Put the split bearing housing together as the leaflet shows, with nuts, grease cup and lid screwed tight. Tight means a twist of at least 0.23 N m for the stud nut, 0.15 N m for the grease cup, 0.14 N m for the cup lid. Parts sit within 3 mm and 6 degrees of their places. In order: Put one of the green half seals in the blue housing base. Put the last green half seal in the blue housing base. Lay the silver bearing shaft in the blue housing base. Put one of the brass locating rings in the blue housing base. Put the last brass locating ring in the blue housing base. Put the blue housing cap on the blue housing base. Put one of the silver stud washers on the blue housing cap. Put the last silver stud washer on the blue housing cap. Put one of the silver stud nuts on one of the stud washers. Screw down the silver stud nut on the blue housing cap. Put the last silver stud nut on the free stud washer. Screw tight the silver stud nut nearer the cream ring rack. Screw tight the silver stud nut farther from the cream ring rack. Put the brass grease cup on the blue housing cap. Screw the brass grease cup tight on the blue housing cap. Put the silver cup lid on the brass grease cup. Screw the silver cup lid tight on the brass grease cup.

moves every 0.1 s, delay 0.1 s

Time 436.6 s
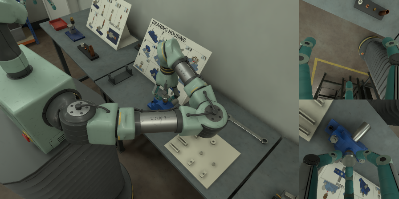C549 R521666399500600500411500546034t500475645i521513646m478512645e547622335 L356618512500600500600500505142t500582647i571459647m429459647e316587461

R500498499500426500500
R500498499500426500500t500498501i502501501m498501501
R499499498500425500500t500498500
R499499498500425501500t500499500
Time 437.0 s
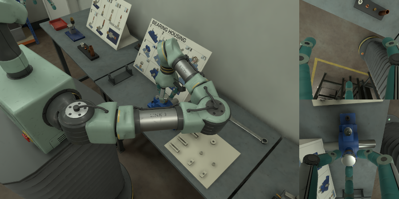C549 R521666399500600499406500467039t500472646i524514647m476514646e547616335 L356618512500600500600500505142t500582647i571459647m429459647e316587461

R499499499500426501500t500499500i501500500
R500499499500426500500
R500499499501426500500
R500499498501426500500
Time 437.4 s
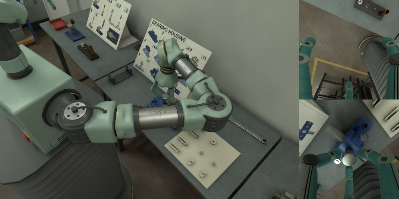C549 R521666399500600499459499409040t500472646i524514647m476514647e547611334 L356618512500600500600500505142t500582647i571459647m429459647e316587461

R500499498500426500500
R500499498500426500500
R500499499500426500500
R500499498500426501500
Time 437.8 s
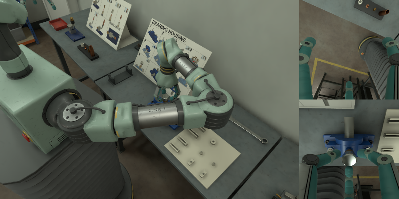C549 R521666399500600500538499408040t500472646i524514647m476514647e547607334 L356618512500600500600500505142t500582647i571459647m429459647e316587461

R500499498500425500500
R500498498500425500500
R500498499500425500500
R500498499500426500500
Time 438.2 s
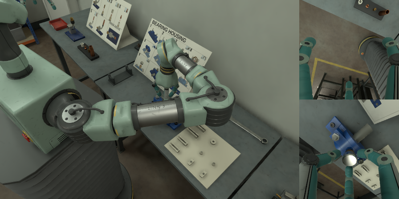C549 R521666399501600500594499465040t500472646i524514647m476514647e546603334 L356618512500600500600500505142t500582647i571459647m429459647e316587461

R500499500500426500500
R500498499500426500500
R500499499500426501500
R501499498500426501500
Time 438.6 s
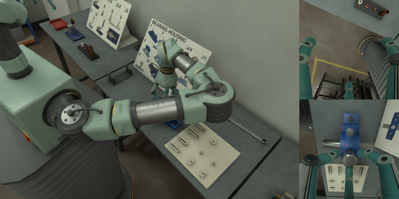C549 R520666399501600500590499544040t500472646i524514647m476514647e546600334 L356618512500600500600500505142t500582647i571459647m429459647e316587461

R500499498500430500500
R500498499500448500500
R500499498500470500500
hold
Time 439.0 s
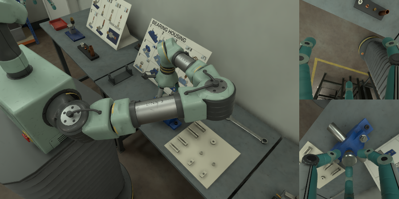C549 R520666399500600500546500589040t500472646i524514647m476514647e545597334 L356618512500600500600500505142t500582647i571459647m429459647e316587461

hold
hold
hold
Rt500504500i495497500m504498500
hold
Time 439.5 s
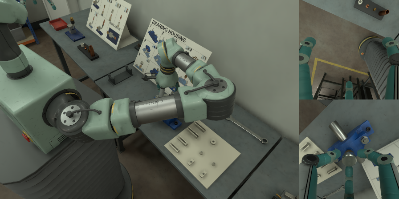C549 R521666399500600500543500590039t500472646i524514647m477513647e545597334 L356618512500600500600500505142t500582647i571459647m429459647e316587461

Rt500504500i495497500m504498500
Rt500504500i496498500m504498500
Rt500500501i498499499m501499499
Rt500502499i494497497m505497497
Rt500505497i490495495m509495495
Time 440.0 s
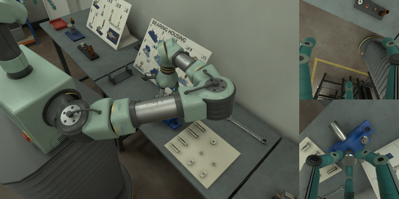C549 R521666399500600500544500590028t500478646i519511646m480511646e545597334 L356618512500600500600500505142t500582647i571459647m429459647e316587461

Rt500506497m510495496
R499499498500512500500t500503499i493496497m507496498
R499498498500534500500
R499499498500555500500
R499499499500568500500i492497497m507495497
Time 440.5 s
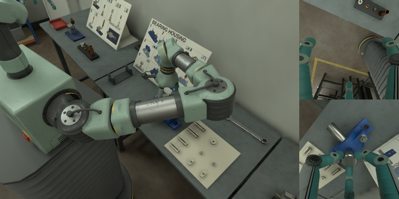C549 R521666399500600500566500575028t500478646i519510646m481512646e546598334 L356618512500600500600500505142t500582647i571459647m429459647e316587461

R499499498500574500500t500504498i491496496m509494496
R500499498500575500500t500505498i489496496m510493495
R500499498500576500500i489496495m510492495
R500499498500576500500
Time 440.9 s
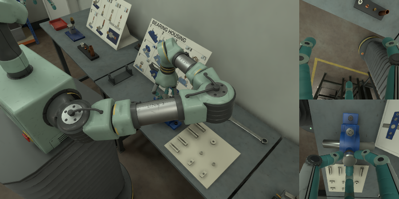C549 R521666399500600500600500504027t500478645i519510646m481512646e546602334 L356618512500600500600500505142t500582647i571459647m429459647e316587461

R500499498500576500500
R499499498500576500500
R499499498500575500500
R499499498500575500500
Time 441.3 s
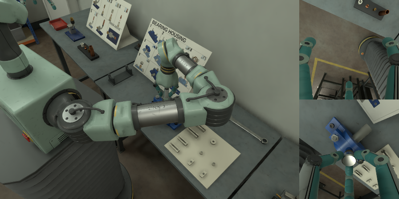C549 R521666399500600500570500429027t500478645i519510646m481511646e547606334 L356618512500600500600500505142t500582647i571459647m429459647e316587461

R499499497500575500500
R498499498500576500500
R498499498500576500500
R498499498500576500500
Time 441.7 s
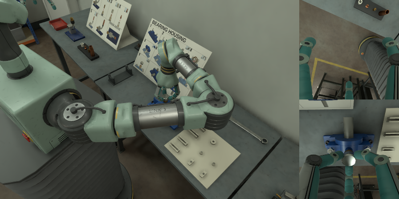C549 R521666399500600500495500400027t500478646i519509646m482511646e547610334 L356618512500600500600500505142t500582647i571459647m429459647e316587461

R499499498500575500500
R499499498500575500500
R499499498500575500500
R499499499500576500500t500507497i489498496m508494496
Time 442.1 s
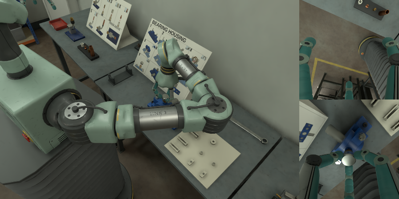C549 R521666399500600500424500436027t500477646i518509645m482510646e547614334 L356618512500600500600500505142t500582647i571459647m429459647e316587461

R500499499500576500500
R500499499500576500500
R500500499500575500500
R500500499500575500500i491496497
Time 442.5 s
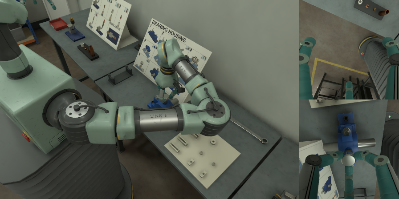C549 R521666399500600500400500503027t500477646i517510645m481510646e547618334 L356618512500600500600500505142t500582647i571459647m429459647e316587461

R500500499500575500500
R501500499500575500500
R501500499500575500500
R501500499500575500500
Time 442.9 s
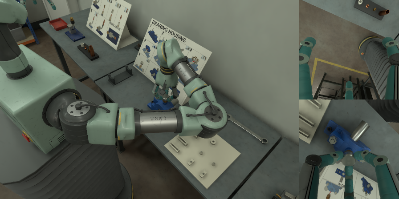C549 R521666399500600500442500581027t500478645i517510646m481511646e547625336 L355618512500600500600500505142t500582647i571459647m429459647e316587461

R501500499500563500500
R501500498500541500500
R501500498500520500500
hold
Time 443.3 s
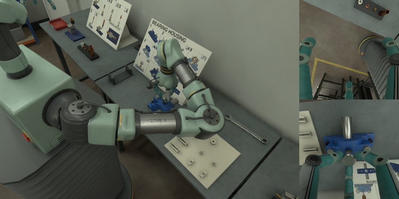C549 R521666399500600500493500600027t500478645i518510646m481511646e546629337 L355618512500600500600500505142t500582647i571459647m429459647e316587461

Rt500506498i491495495m509493495
hold
Rt500504499i493496497m507495497
R500499498t500502499i497499499m502498499
Rt500499500i500501501m499501501
R499499498500498500500t500498500i501501500m498501500
R500499498500497500500t500497500i502502500m497501500
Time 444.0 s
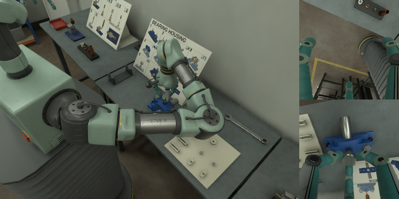C549 R521666399500600500495500600030t500476646i519511646m480512646e546629337 L356618512500600500600500505142t500582647i571459647m429459647e316587461

R500499498500492500500t500497500i502502500m497501500
R500499498500485500500t500499500
R500499498500468500500t500499500i504502500m498501500
R500499498500451500500t500499500m498501500
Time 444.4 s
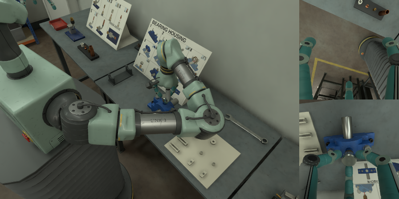C549 R521666399500600500488500599035t500474646i521512646m478513646e546628337 L356618512500600500600500505142t500582647i571459647m429459647e316587461

R500499499500439500500
R500499499500433500500t500498500
R501499499500431500500
R501499499500430500500t500499500
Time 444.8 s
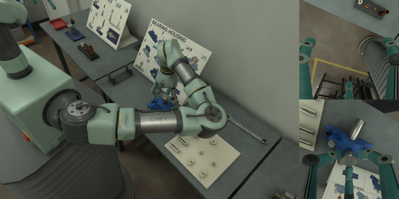C549 R521666399500600500428500570040t500472646i524514646m476514646e547622336 L356618512500600500600500505142t500582647i571459647m429459647e316587461

R500499498500430501500t500500501
R500499498500430501500
R499499498500430500500
R499498499501429500500
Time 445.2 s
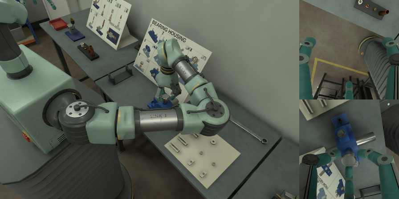C549 R521666399500600499400500510040t500472647i524514646m476514646e547618335 L356618512500600500600500505142t500582647i571459647m429459647e316587461

R499498499501429500500
R499499499500429500500
R500499499500430500500
R500499498500430500500
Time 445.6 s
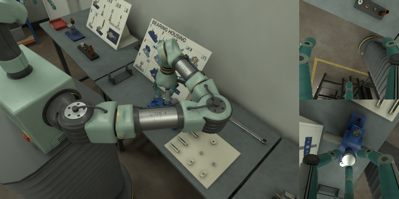C549 R521666399500600500429500430040t500472647i524514646m476514646e547612334 L356618512500600500600500505142t500582647i571459647m429459647e316587461

R500499498500430500500
R500499498500430500500
R500499498500430500500
R500499498500430500500
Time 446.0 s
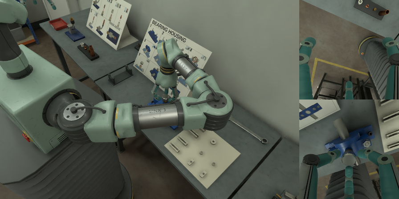C549 R520666399500600499498499400040t500472647i524514646m476514646e547608334 L356618512500600500600500505142t500582647i571459647m429459647e316587461

R500498498500429501500
R500498499500429501500
R500499499500429501500
R500499499500430500500
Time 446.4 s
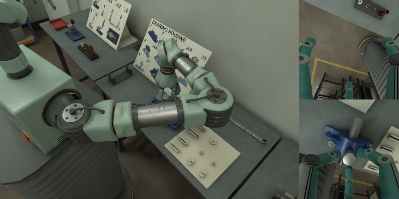C549 R520666399500600499568500427040t500472647i524514646m476514646e547605334 L356618512500600500600500505142t500582647i571459647m429459647e316587461

R500500498501430500500
R501499499501430500500
R501499499500430500500
R500498499500433500500
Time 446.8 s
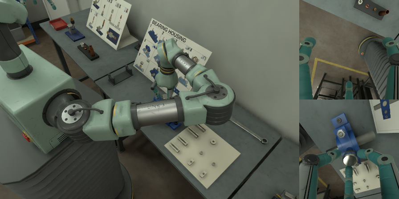C549 R521666399500600500599500486040t500472647i524514646m476514646e546602333 L356618512500600500600500505142t500582647i571459647m429459647e316587461

R500499499500451500500
R500499499500472500500
hold
R500499498
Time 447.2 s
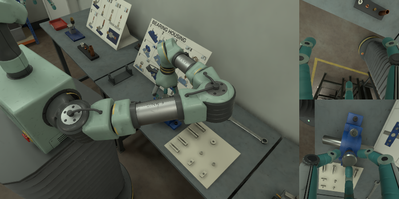C549 R521666399500600500589500545040t500472647i524514646m476514646e546600334 L356618512500600500600500505142t500582647i571459647m429459647e316587461

hold
hold
Rt500505500i496498500m504498500
hold
Rt500506500i496498500
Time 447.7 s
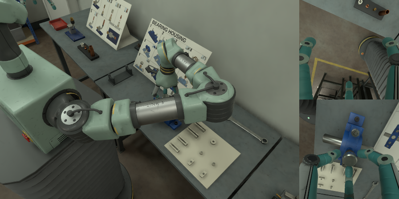C549 R521666399500600500589500546036t500474647i523513646m477513646e546599334 L356618512500600500600500505142t500582647i571459647m429459647e316587461

Rt500504500i496498500m504498500
Rt500502499i498498499m502499499
Rt500505497i494496497m506497497
Rt500508496i490494495m510494495
hold
R500498498500511500500
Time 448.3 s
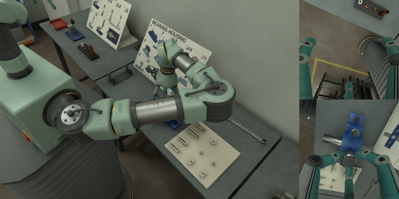C549 R521666399500600500589500546027t500479646i519511646m481511645e546600334 L356618512500600500600500505142t500582647i571459647m429459647e316587461

R500498498500532500500
R500498499501553500500
R500498499501565500500
R500498499501570500500
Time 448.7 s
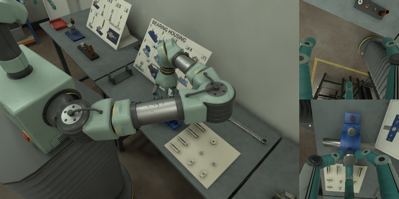C549 R521666399500600500599500513027t500479646i520510646m481511645e546602333 L356618512500600500600500505142t500582647i571459647m429459647e316587461

R500499499500571500500
R500499499500572500500
R500499498500572500500
R499499498500572500500i489497496m507494497
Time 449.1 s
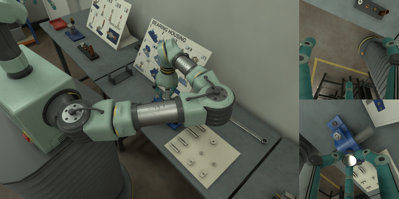C549 R521666399500600500585500448027t500479646i520510646m482511645e547604334 L356618512500600500600500505142t500582647i571459647m429459647e316587461

R500499498500572500500
R500499498500572500500
R500498497500572500500
R499498497500572500500
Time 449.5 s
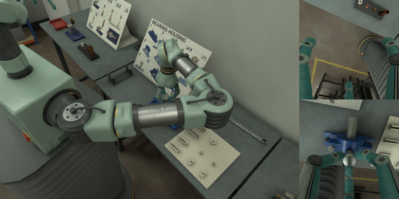C549 R521666399500600500523500403027t500479646i519511646m481511646e547608334 L356618512500600500600500505142t500582647i571459647m429459647e316587461

R499498498500572500500
R499499498500572500500
R499499498500572500500
R499499498500572500500
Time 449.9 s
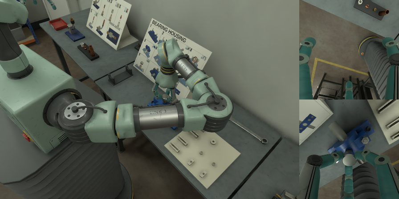C549 R521666399500600500439500421027t500479646i519511646m481510646e547614334 L356618512500600500600500505142t500582647i571459647m429459647e316587461

R499498498500572500500
R499498498500572500500i491496496m509496496
R499498498500572500500
R499499498500572500500
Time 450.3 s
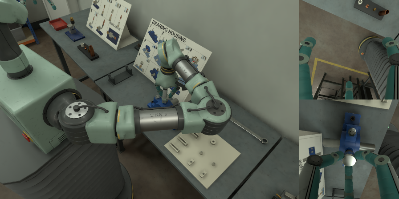C549 R521666399500600500402500478027t500479646i518511646m481510646e547617334 L356618512500600500600500505142t500582647i571459647m429459647e316587461

R499499498500572500500
R499499498500572500500
R499499498500572500500
R499499498500572500500
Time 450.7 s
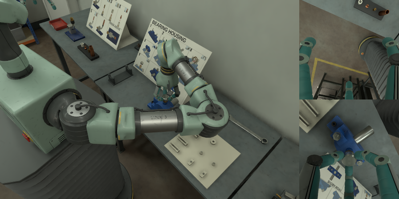C549 R521666399500600500422500562027t500479646i519511646m481511646e547623335 L356618512500600500600500505142t500582647i571459647m429459647e316587461

R499500498500572500500
R499500498500560500500i492495496m509494495
R499499498500539500500
hold
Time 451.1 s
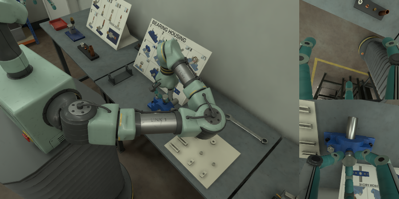C549 R521667399500600500484500599027t500479646i519511646m481511646e546628337 L356618512500600500600500505142t500582647i571459647m429459647e316587461

hold
R499499498500502500500
hold
hold
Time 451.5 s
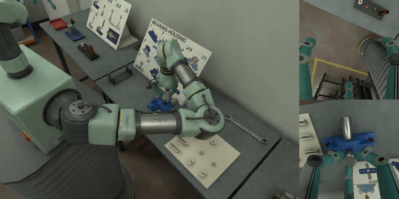C549 R521667399500600500494500600027t500479646i518511646m480511645e546628337 L356618512500600500600500505142t500582647i571459647m429459647e316587461

Rt500505498i494497497m507494497
R499499499t500502499i498499499m502498499
R500499499500498500500t500499500i501500500m499500500
R500499499500497500500t500498500i502501500m499501500
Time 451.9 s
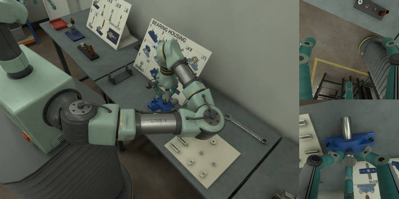C549 R521667399500600500494500600028t500479646i519511646m479511646e546628337 L356618512500600500600500505142t500582647i571459647m429459647e316587461

R500499498500492500500t500497500i503501500m498502500
R501499499500485500500t500497500i503501500m498502500
R501499499501467500500i502501500
R501499499501450501500t500498500i502501500
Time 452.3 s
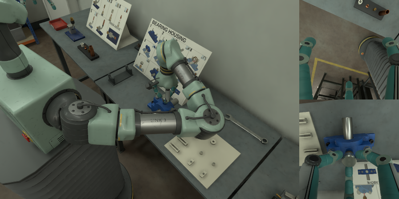C549 R521667399500600500484500599035t500475646i522512646m477513646e546627337 L356618512500600500600500505142t500582647i571459647m429459647e316587461

R501499498500436501500t500498500
R500499498500430500500t500497501i502501501m499500501
R500499499500428500500
R500498499500427500500i501501501
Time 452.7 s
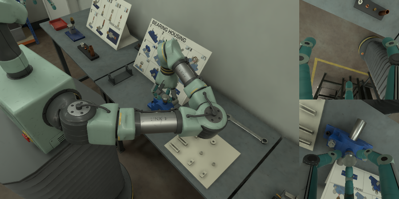C549 R521667399500600500433500574038t500473646i523513646m476514646e547624335 L356618512500600500600500505142t500582647i571459647m429459647e316587461

R500498499500427500500i501501500
R500498498500427500500m500501500
R499499498500427500500
R499499498500427500500
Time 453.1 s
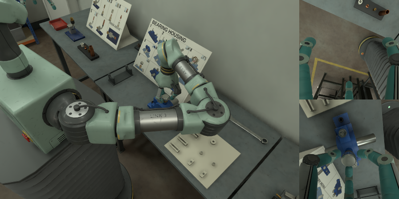C549 R521666399500600500400500493041t500472647i525514646m476514647e547617334 L356618512500600500600500505142t500582647i571459647m429459647e316587461

R499498499500427500500
R500498499500427501500
R500498499500427501500
R500499498500427501500
